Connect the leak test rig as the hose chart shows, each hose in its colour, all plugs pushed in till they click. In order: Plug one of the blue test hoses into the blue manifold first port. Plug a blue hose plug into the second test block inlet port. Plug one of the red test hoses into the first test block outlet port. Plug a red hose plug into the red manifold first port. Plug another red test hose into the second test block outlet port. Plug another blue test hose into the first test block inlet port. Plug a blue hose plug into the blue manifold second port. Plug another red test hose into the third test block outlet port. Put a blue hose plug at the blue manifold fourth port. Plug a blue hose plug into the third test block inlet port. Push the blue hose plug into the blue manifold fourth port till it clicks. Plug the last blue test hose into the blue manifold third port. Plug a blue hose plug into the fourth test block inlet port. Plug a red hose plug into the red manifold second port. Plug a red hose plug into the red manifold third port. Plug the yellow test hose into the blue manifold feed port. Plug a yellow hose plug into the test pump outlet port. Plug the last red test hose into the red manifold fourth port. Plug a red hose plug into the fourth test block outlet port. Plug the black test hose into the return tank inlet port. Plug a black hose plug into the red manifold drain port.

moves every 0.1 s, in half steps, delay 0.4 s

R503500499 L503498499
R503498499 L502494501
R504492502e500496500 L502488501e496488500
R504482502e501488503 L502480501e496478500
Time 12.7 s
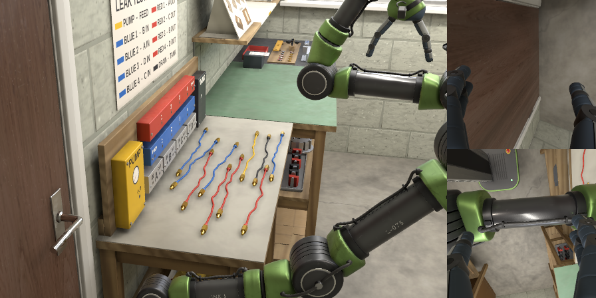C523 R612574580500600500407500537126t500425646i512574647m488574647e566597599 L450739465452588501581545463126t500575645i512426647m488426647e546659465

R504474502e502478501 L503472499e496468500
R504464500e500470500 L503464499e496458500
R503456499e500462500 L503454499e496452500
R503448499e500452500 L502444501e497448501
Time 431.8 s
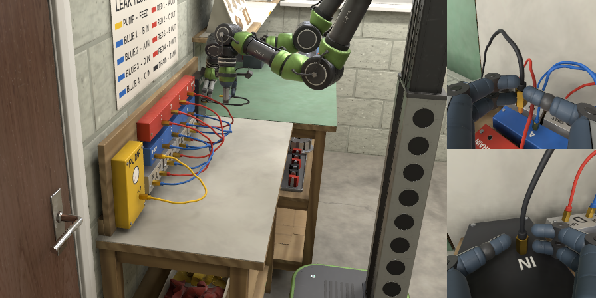C523 R485662740483596476490474404024t500479630i512520631m488520631e577591721 L506639684510587548482549415004t500510626i512490631m488488630e573597623

R632468488496498509500 L444494569467506510500
R645474489494498508500 L442492564469506511500
R652474492494498508500 L443492551476504509500
R654470497494498508500 L451494538484502506500
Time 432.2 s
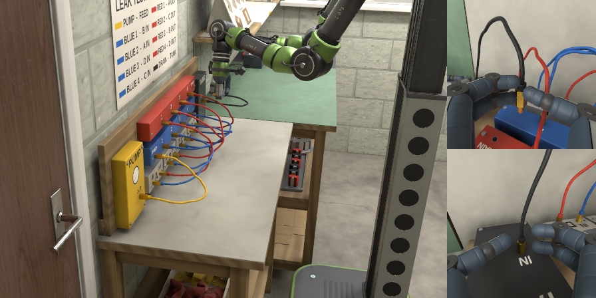C523 R495655740481595475491473404024t500479630i512520630m488520631e587596720 L499639692509593536479537410004t500510626i512490631m488488630e566593631

R656466503495498507500 L462496523
R654462508497498507500 L474496510497500503500
R648456516498498506500 L486498503
R637448525498498506500
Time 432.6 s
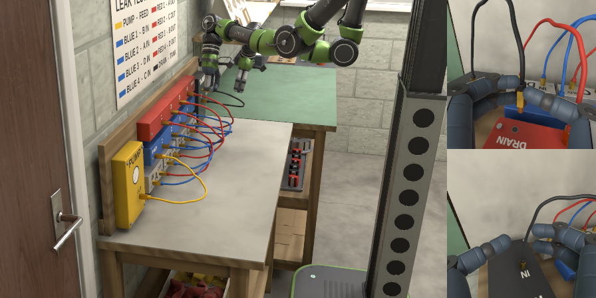C523 R519650739476593472493470405024t500479630i512520630m488520631e611602716 L489639702505598519475520405004t500510626i512490631m488488630e555580647

R627440538496500505500
R616434549
R597426564498500504500 L501498498
R575422574
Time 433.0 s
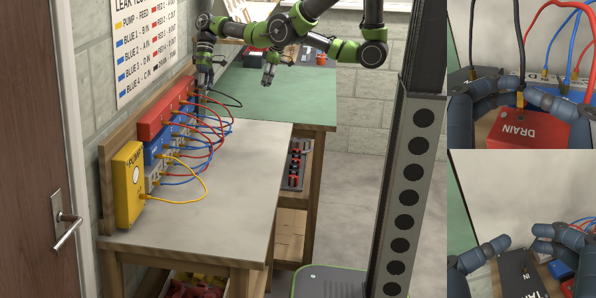C523 R545644741472591470496468405024t500479630i512520630m488520631e635602707 L484639705504599517474517405004t500510626i512490631m488488630e549572653

R548422580
R527426577
R512440562
R504458541
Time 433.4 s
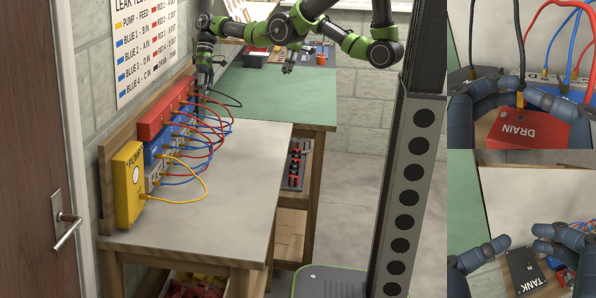C523 R564632750470590468497466406024t500479630i512520630m488520631e643599696 L484639705504599517474517405004t500510626i512490631m488488630e549572653

R502476520498500499500
hold
hold
hold
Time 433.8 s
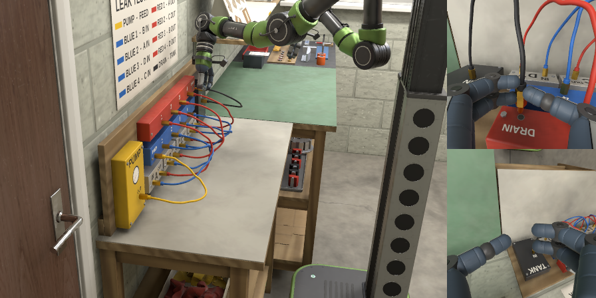C523 R568620763469590468497466406024t500479630i512520630m488520631e632602700 L484639705504599517474517405004t500510626i512490631m488488630e549572653

hold
hold
L496498500
L488496502
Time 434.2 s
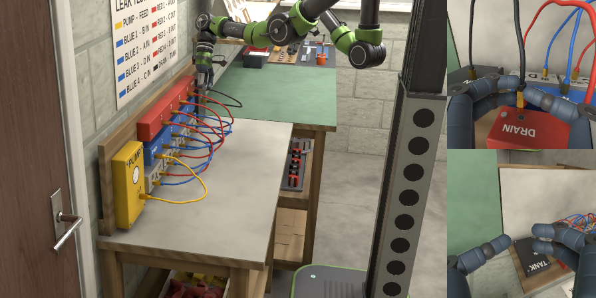C523 R568618765470590468497465406024t500479630i512520630m488520631e629602703 L484639705504599517474517405004t500510626i512490631m488488630e549572653

L484496502502500501500
L484496502
L485500500
L485498500
hold
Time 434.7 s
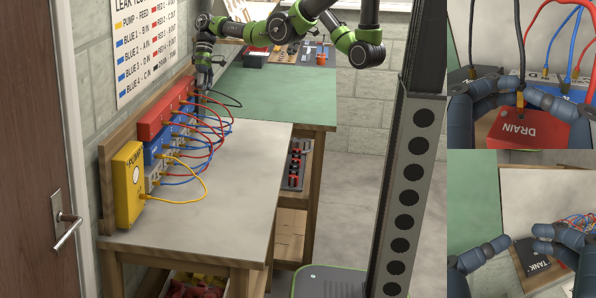C523 R568618765470590468497465406024t500479630i512520630m488520631e629602703 L483639705504599517474517405004t500510626i512490631m488488630e548571653

hold
hold
hold
hold
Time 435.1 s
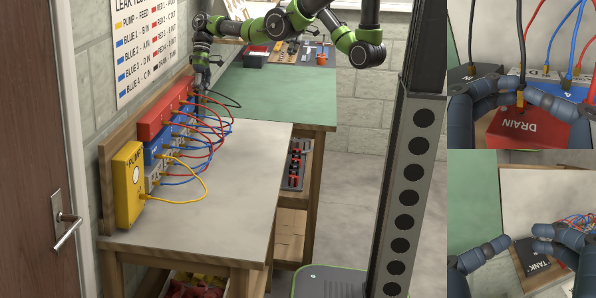C523 R569618765470590468497465406024t500479630i512520630m488520631e629602703 L481639705504598517474518405004t500510626i512490631m488488630e546568655

hold
hold
L501496498
L508498497
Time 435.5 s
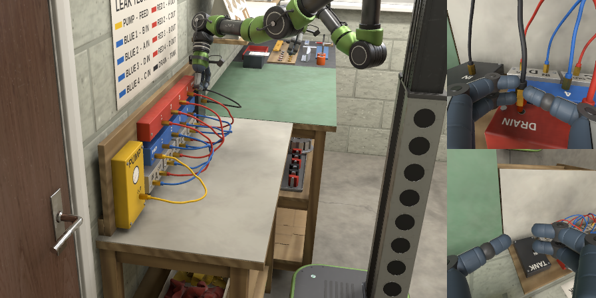C523 R568618765470590468497465406024t500479630i512520630m488520631e629602704 L481639705504598517474518405004t500510626i512490631m488488631e545567655

L515500496
L520500494
L518500495
hold
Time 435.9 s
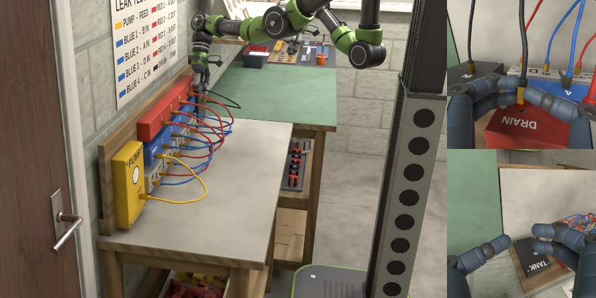C523 R568618765470590468497465406024t500479630i512520630m488520631e629602704 L480639705504598517474518405005t500511627i512490631m488488631e545567655

hold
Lt500490494i500511494m500511494
hold
hold
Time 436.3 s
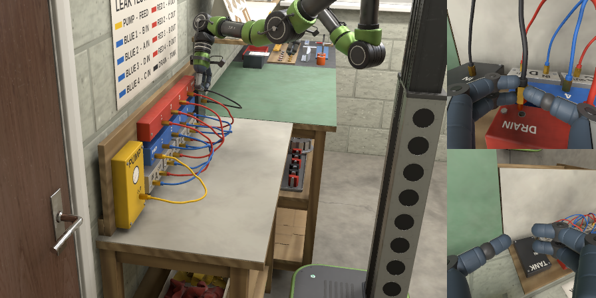C523 R568618765470590468497465406024t500479630i512520630m488520631e629602703 L482639705503598517474518405005t500511627i512490631m488488631e548571653

hold
L497492492500494496500
L493486491497488492500
L488484493
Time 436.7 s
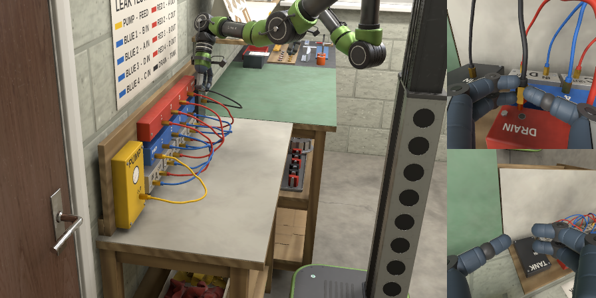C523 R568618765470590468497465406024t500479630i512520630m488520631e629602703 L483639705503598517474518405004t500511627i512490631m488488631e548571653

L486490496498492499500
L486498498502496512500
L487500499506496522500
L492500499504496521500
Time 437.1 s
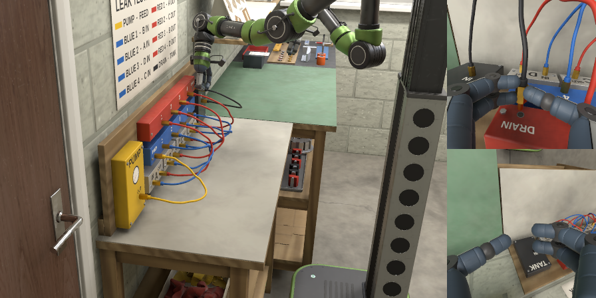C523 R568618765470590468497465406024t500479630i512520630m488520631e629602703 L482639705505598517477518404004t500511627i512490631m488489631e547569654

hold
L492496499502498505500
hold
hold
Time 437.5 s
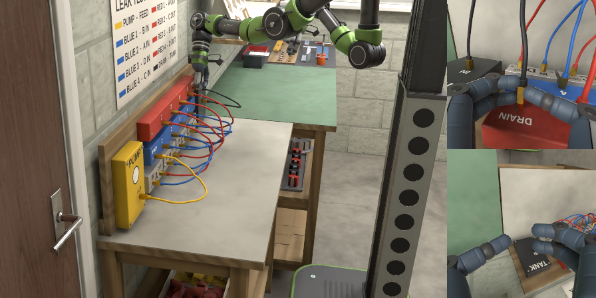C523 R568618765470590468497465406024t500479630i512520630m488520631e629602703 L480638705501599517480517403004t500511627i512490631m488489631e546569654

hold
L494496498
L502496496
L509496493
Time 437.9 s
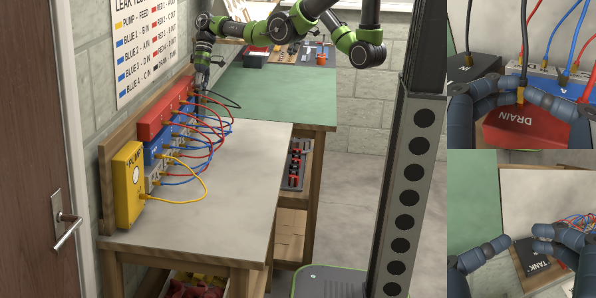C523 R568618765470590468497465406024t500479630i512520630m488520631e629602704 L480638705495598518481517403004t500511627i512490631m488489631e548571653

L517498492
L522500490
hold
hold
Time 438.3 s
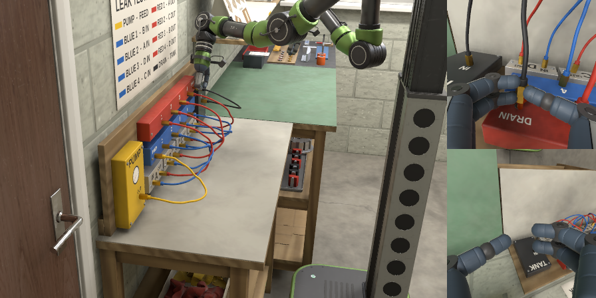C523 R568618765470590468497465406024t500479630i512520630m488520631e629602704 L480638705495598518481517403004t500511627i512490631m488489631e549572653

hold
hold
Li500510494m500511492
hold
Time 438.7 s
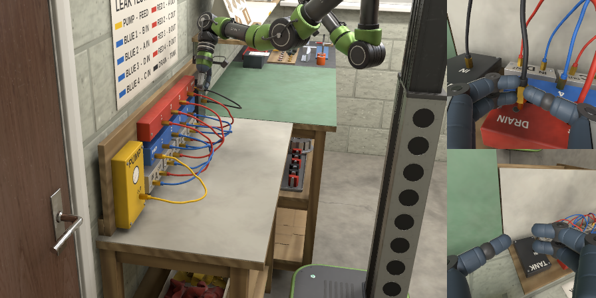C523 R568618765470590468497465406024t500479630i512520630m488520631e629602703 L482638704495598519481517403004t500511627i512490631m488489631e551575651

hold
L499498502500502496500
L496500505498504490500
L492500508497506486500
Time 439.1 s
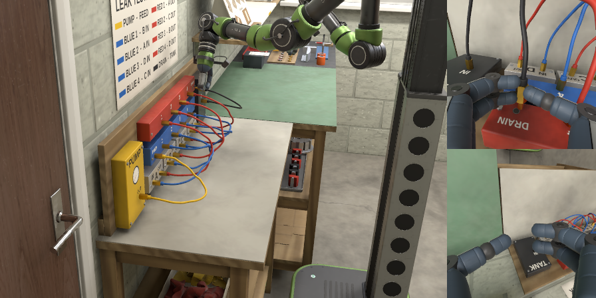C523 R568618765470590468497465406024t500479630i512520630m488520631e629602703 L482638704495598519481517403004t500511627i512490631m488489631e551575651

L491500507497506486500
L489498506498504488500
L488496503500500496500
L488498503503498512500
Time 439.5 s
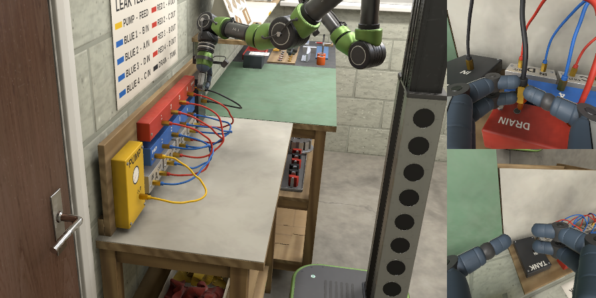C523 R568618765470590468497465406024t500479630i512520630m488520631e629602703 L482638704497598518480517404004t500511627i512490631m488489631e550573652

L487498501506494527500
L487498501507496525500
hold
hold
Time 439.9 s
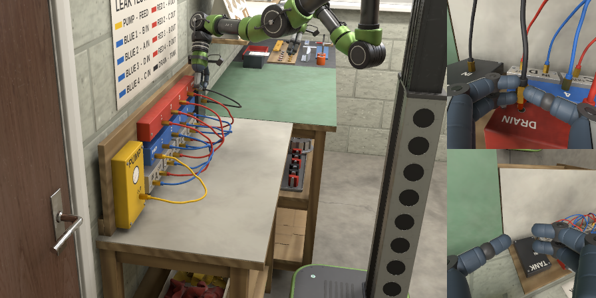C523 R568618765470590468497465406024t500479630i512520630m488520631e629602703 L480639706505598517479518404004t500511627i512490631m488489631e544566656

hold
hold
hold
hold
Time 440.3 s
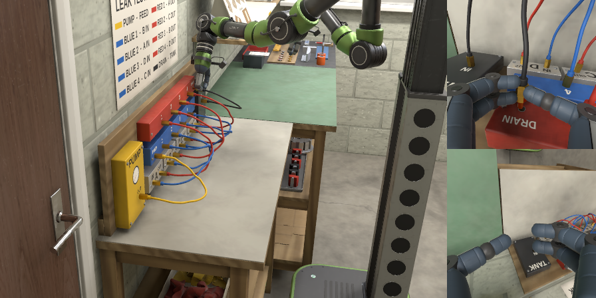C523 R569618765469590468497465406024t500479630i512520630m488520631e629602704 L480639706494598519479517404004t500511627i512490631m488489631e549571653

L494494499
L501494498
L510496498
L518496495
hold
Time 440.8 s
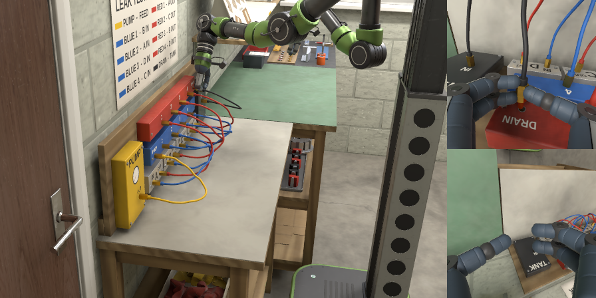C523 R569618765469590468497465406024t500479630i512520630m488520631e629602704 L480639706493598519479517404004t500511627i512490631m488489631e549572653

hold
hold
hold
hold
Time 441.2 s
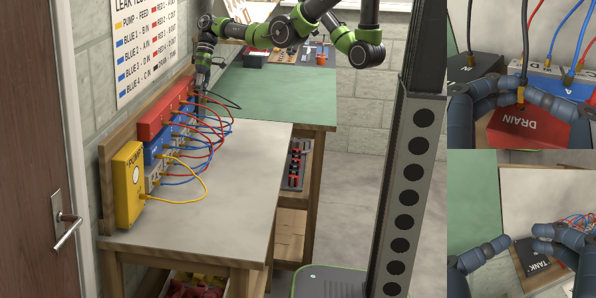C523 R568618765470590468497465406024t500479630i512520630m488520631e629602704 L480639706493598520479518404004t500511627i512490631m488489631e551574652

hold
hold
hold
hold
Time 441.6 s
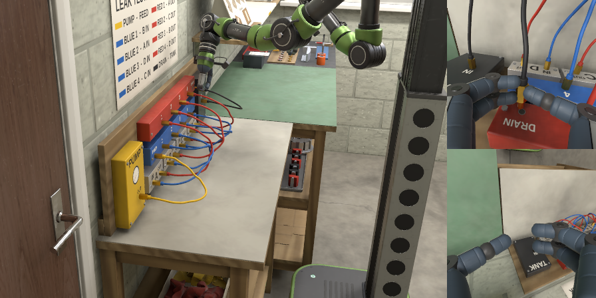C523 R568618765470590468497465406024t500479630i512520630m488520631e629602703 L482639706492598520479518404004t500511627i512490631m488489631e552575651

hold
L500496496498500495500
L498492495497502488500
L496490494496502483500
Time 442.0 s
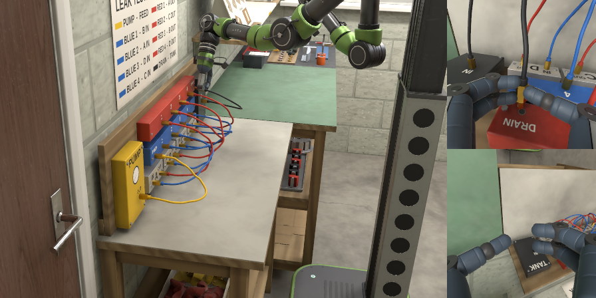C523 R568618765470590468497465406024t500479630i512520630m488520631e629602703 L482639706492598520479518404004t500511627i512490631m488489631e552575651

L497490492496502483500
L494494493497502488500
L491496496498500495500
L487500499502498510500
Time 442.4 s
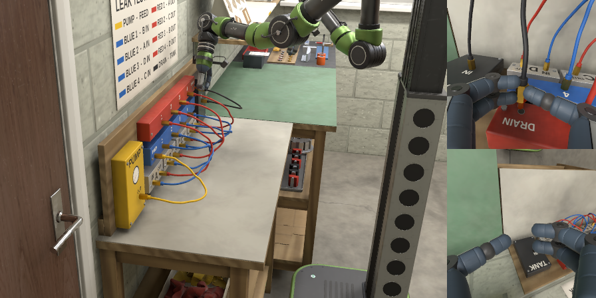C523 R568618765470590468497465406024t500479630i512520630m488520631e629602703 L482639705497598519479517404004t500511627i512490631m488489631e550573652

L489502500505496524500
L494502498506496522500
hold
hold
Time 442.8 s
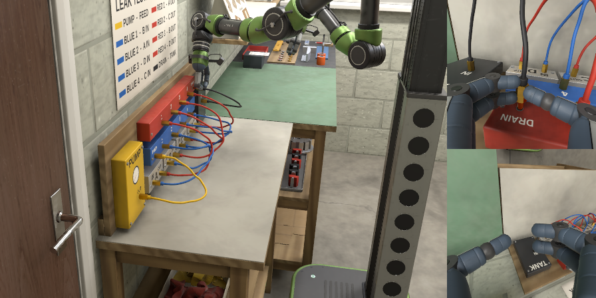C523 R568618765470590468497465406024t500479630i512520630m488520631e629602703 L480638705503599517480517404004t500511627i512490631m488489631e546568654

L497494497501500503500
hold
hold
L493492497499500497500
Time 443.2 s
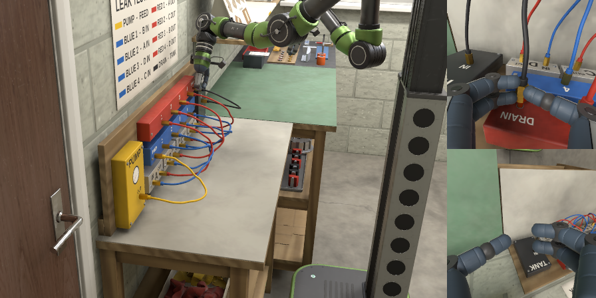C523 R568618765470590468497465406024t500479630i512520630m488520631e629602703 L479639705493598519479517404005t500511627i512490631m488488632e549573652

L488492497498500495500
L484490497
L481492498501500498500
L479492498
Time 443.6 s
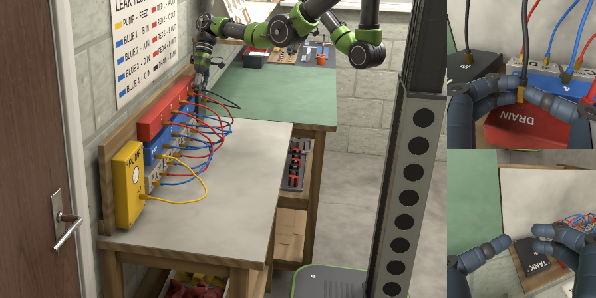C523 R568618765470590468497465406024t500479630i512520630m488520631e629602703 L479639705492598519479517404005t500511627i512490631m488488632e550573652

L477492499
hold
hold
hold
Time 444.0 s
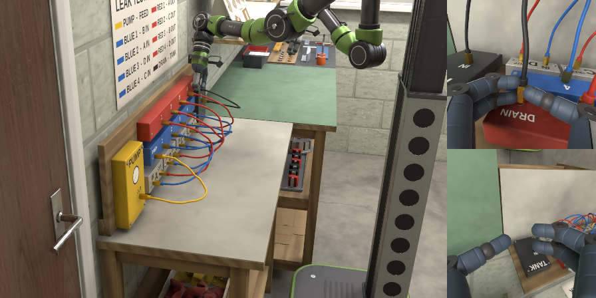C523 R568618765470590468497465406024t500479630i512520630m488520631e629602703 L478639706496598518479517404005t500511627i512490631m488488632e547569654

hold
hold
L495494496
L502496494
